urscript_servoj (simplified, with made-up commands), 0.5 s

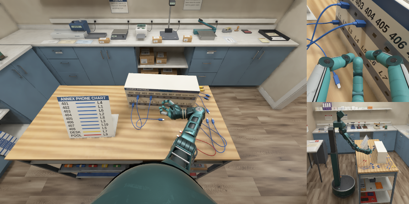R joints 32 36 50 73 -113 10, 606 -64 125, 68 61 -41, 63 -77 -10, 19, tips 0 -16 153, 23 13 153, 10 -6 134. Torso joints 784. Base. Head 0 50. Camera 107 0 775, 64 0 -77, 0 -100 0
servoj([0.5591, 0.6315, 0.8740, 1.2707, -1.9781, 0.1773])
rq_move(222)
set_thumb([0.000, -0.016, 0.153])
set_index([0.023, 0.013, 0.153])
set_middle([0.010, -0.006, 0.134])
set_torso([0.784])
set_base([0.000, 0.000, 0.0000])
set_head([0.0002, 0.8723])

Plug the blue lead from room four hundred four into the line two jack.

servoj([0.5198, 0.7145, 0.7895, 1.1773, -1.9788, 0.4729])
rq_move(221)
set_middle([0.009, -0.006, 0.133])
set_base([0.000, 0.000, -0.0005])
